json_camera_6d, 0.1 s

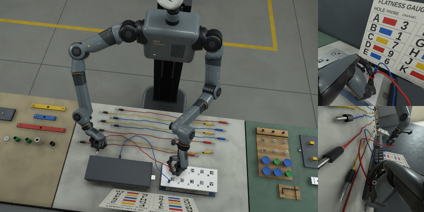R -350 248 1377, -11 94 32, 96 18 -22, 1, tips 17 33 108, 25 57 110, 6 45 64, -14 42 57. L 61 332 1249, -66 58 48, -56 -80 20, 2, tips 17 -32 108, 25 -56 110, 6 -45 64, -14 -43 57. Base. Camera 1394, 3 -44 -90
{"right": {"position": [-0.350, 0.248, 1.377], "rotation": [0.261, -0.281, 0.923, 0.959, 0.181, -0.217], "gripper": 0.001, "thumb": [0.017, 0.033, 0.108], "index": [0.025, 0.057, 0.110], "middle": [0.006, 0.045, 0.064], "ring": [-0.014, 0.042, 0.057]}, "left": {"position": [0.061, 0.332, 1.249], "rotation": [-0.505, 0.135, -0.852, -0.559, -0.803, 0.204], "gripper": 0.002, "thumb": [0.017, -0.032, 0.108], "index": [0.025, -0.056, 0.110], "middle": [0.006, -0.045, 0.064], "ring": [-0.014, -0.043, 0.057]}, "base": [0.000, 0.000, 0.000]}

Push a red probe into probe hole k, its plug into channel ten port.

{"right": {"position": [-0.350, 0.254, 1.371], "rotation": [0.268, -0.264, 0.926, 0.957, 0.185, -0.224], "gripper": 0.000, "thumb": [0.018, 0.038, 0.106], "index": [0.025, 0.051, 0.107], "middle": [0.006, 0.045, 0.064], "ring": [-0.013, 0.042, 0.057]}, "left": {"position": [0.061, 0.336, 1.254], "rotation": [-0.510, 0.142, -0.849, -0.560, -0.803, 0.202], "gripper": 0.000, "thumb": [0.018, -0.036, 0.106], "index": [0.024, -0.051, 0.106], "middle": [0.006, -0.045, 0.064], "ring": [-0.013, -0.042, 0.057]}, "base": [0.000, 0.000, 0.000]}
